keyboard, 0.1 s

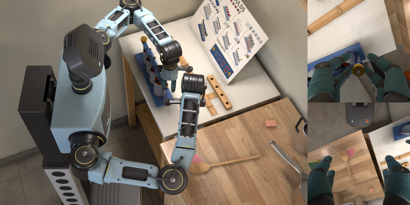R 128 1282 730, 0 100 0, -1 0 100, 112, tips 19 -66 131, 19 66 131, -19 66 131, -19 -66 131. L 70 1410 969, 1 100 0, -7 0 -100, 36, tips 19 26 131, 19 -26 131, -19 -21 135, -19 20 134. Base. Camera 1550, 0 85 53, 100 0 0

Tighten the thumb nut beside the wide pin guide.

L> x8
